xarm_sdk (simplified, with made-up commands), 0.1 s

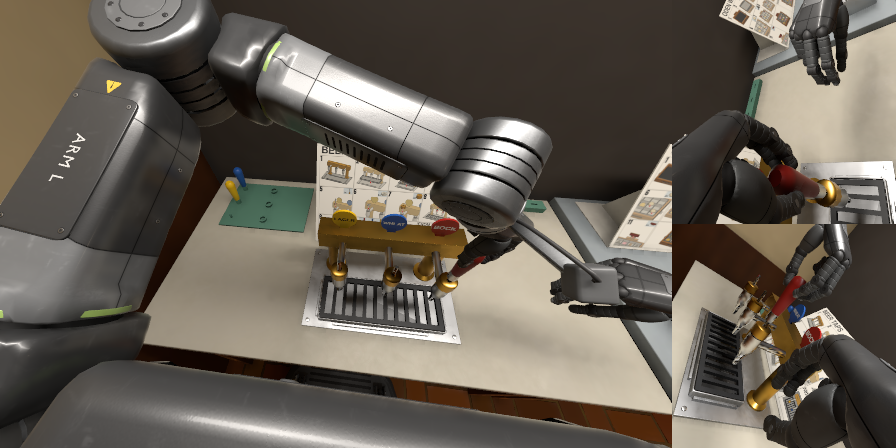R 252 -387 222, 14 38 -91, 31 86 40, 26, tips 15 26 124, 24 67 126, 7 68 126, -10 40 66, -21 39 60. L 278 -197 298, 1 2 -100, -50 87 1, 21, tips 15 -27 125, 23 -61 125, 6 -63 125, -11 -43 56, -22 -42 51. Base. Head 7 52. Camera 75 5 623, 60 8 -80, 12 -99 -1
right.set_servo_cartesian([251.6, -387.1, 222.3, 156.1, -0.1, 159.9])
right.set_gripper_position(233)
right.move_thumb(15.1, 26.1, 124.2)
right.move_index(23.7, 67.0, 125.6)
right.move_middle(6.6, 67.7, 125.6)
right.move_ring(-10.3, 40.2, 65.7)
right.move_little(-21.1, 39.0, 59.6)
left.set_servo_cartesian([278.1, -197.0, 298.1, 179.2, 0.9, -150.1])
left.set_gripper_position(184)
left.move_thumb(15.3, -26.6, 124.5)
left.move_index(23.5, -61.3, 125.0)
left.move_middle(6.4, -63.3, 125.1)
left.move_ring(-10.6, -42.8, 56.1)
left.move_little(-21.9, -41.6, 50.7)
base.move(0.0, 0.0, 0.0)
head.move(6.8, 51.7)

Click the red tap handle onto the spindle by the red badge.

right.set_servo_cartesian([251.4, -387.0, 222.4, 156.2, -0.1, 159.9])
right.set_gripper_position(234)
right.move_thumb(15.0, 25.3, 124.2)
right.move_index(23.7, 66.4, 125.6)
right.move_middle(6.6, 67.8, 125.6)
right.move_ring(-10.3, 40.1, 65.6)
right.move_little(-20.9, 38.9, 59.6)
left.set_servo_cartesian([278.3, -197.0, 292.5, 179.2, 0.9, -150.1])
left.set_gripper_position(47)
left.move_thumb(16.3, -43.0, 119.4)
left.move_index(22.4, -55.4, 123.1)
left.move_middle(5.9, -53.3, 121.1)
left.move_ring(-10.3, -42.7, 55.9)
left.move_little(-21.4, -41.3, 50.9)
head.move(6.7, 51.7)
